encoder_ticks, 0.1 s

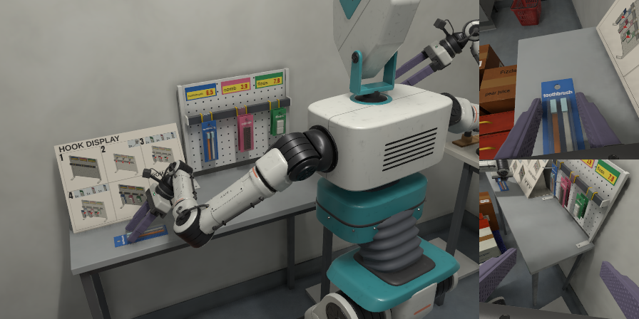R joints -37 70 95 125 -50 96 -15, 288 -336 397, 53 58 -63, 76 -65 3, 128. L joints 28 48 -30 87 8 -98 -86, 485 576 20, 11 71 -69, 99 -15 0, 52. Torso joints 304. Base. Camera -649 733 804, 80 -40 -45, -47 -88 -6
1626,2840,3134,3465,1483,3135,1876,128,2368,2596,1705,3037,2136,932,1073,52,304,0,0,2048

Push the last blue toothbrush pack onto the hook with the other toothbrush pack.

1626,2840,3134,3465,1483,3135,1876,128,2367,2597,1706,3039,2137,932,1074,28,304,0,0,2048
